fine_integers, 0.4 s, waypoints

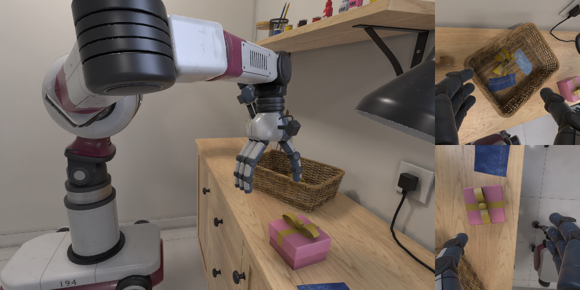R 517 -395 174, 2 -17 -98, -99 -14 0, 119, tips 0 -69 145, 23 68 146, 0 67 146, -23 68 147. L 658 -38 232, 43 -35 -84, -23 -93 27, 98, tips 0 59 145, 23 -57 147, 0 -57 147, -23 -57 147. Camera 289 -844 391, 22 93 -28, 98 -22 3
51715,-39469,17397,22787,-19830,1993,11905,0,-6929,14505,2303,6776,14620,0,6745,14624,-2303,6762,14663,65811,-3805,23204,27225,-2257,6736,9805,0,5886,14491,2303,-5674,14703,0,-5690,14677,-2303,-5666,14699

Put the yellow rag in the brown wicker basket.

51708,-39463,17339,22785,-19828,1997,11901,0,-6916,14513,2303,6765,14618,0,6739,14630,-2303,6703,14652,65808,-3640,23188,27261,-2257,6667,9874,0,5905,14476,2303,-5711,14698,0,-5727,14672,-2303,-5703,14694
